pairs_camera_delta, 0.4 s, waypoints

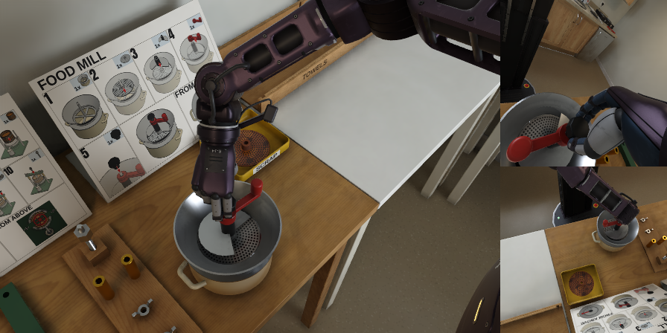R -41 62 701, 0 60 80, -11 79 -60, 28, tips 12 17 104, 20 57 105, 6 58 105, -9 36 47, -18 35 43. Base. Camera 804, 0 -61 -79

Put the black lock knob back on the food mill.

position x=-1 y=+1 z=+0 rotation rx=+0.0 ry=+20.8 rz=+26.9 grip=-15 thumb thumb_x=+5 thumb_y=+28 thumb_z=-9 index index_x=-2 index_y=-17 index_z=-6 middle middle_x=-1 middle_y=-10 middle_z=-3 ring ring_x=+0 ring_y=-1 ring_z=+1 little little_x=+0 little_y=+0 little_z=+0 | base forward=+0 left=+0 turn_left=+0.0
